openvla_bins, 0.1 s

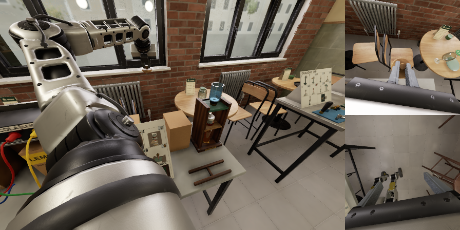R 397 336 -18, 0 81 58, 50 50 -71, 110. L -143 -272 635, -10 26 96, 99 -8 12, 16. Base. Head 60 35. Camera 589, 0 -81 -58

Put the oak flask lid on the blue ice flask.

128 128 128 128 128 128 255 128 128 128 128 128 128 0 128 128 124 128 128
